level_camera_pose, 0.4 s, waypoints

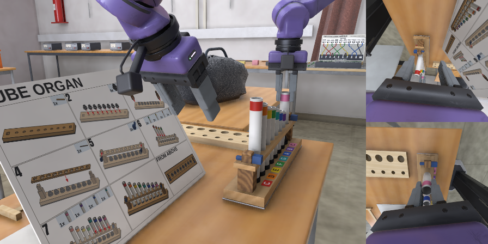R 276 168 844, 0 100 0, 95 0 -31, 23. L 15 114 498, 37 82 44, -77 0 64, 62. Base. Camera 330, -1 27 96, 100 2 0
R569542461500600500595500469023 L504528375537582544423500564062 B500500500

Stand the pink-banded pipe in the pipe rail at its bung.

R569545461501600500595499470000 L504528374
